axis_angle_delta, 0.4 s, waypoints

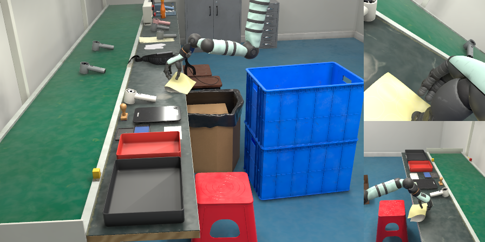R 475 34 59, 6 1 -100, 98 -20 5, 26, tips 15 27 124, 22 67 125, 5 67 125, -13 67 122, -32 68 110. Base. Camera 463 2209 792, -1 -91 -42, -100 3 -4

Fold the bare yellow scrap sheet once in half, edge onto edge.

position: -1.9 1.2 -2.4; rotation: 0.25 0.31 -0.92 9.5; gripper: 2.6; thumb: 0.0 0.0 0.0; index: 0.0 0.0 0.1; middle: 0.0 0.0 0.0; ring: 0.0 0.0 0.0; little: 0.0 0.0 0.0
base: 0.0 0.0 0.0
